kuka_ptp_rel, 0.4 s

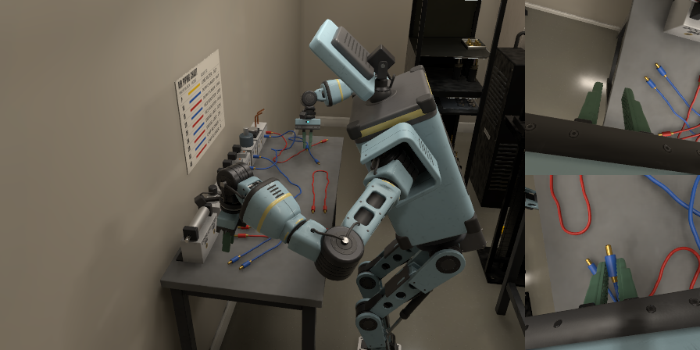R joints 100 87 -86 108 109 -74 -81, 391 -419 87, -4 39 -92, 99 11 0, 13. L joints 78 69 -35 105 77 -103 28, 485 446 187, 17 0 -99, 2 -100 0, 28. Torso joints 416. Base. Camera 148 1340 916, 22 -85 -48, -97 -23 -4

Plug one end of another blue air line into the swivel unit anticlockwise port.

R: PTP_REL {A1 0.53, A2 -1.88, A3 3.34, A4 -8.27, A5 -1.97, A6 4.67, A7 21.78}
R: GRIP(0.5)
L: PTP_REL {A1 -0.06, A2 0.09, A3 0.04, A4 0.04, A5 0.05, A6 0.06, A7 -0.02}
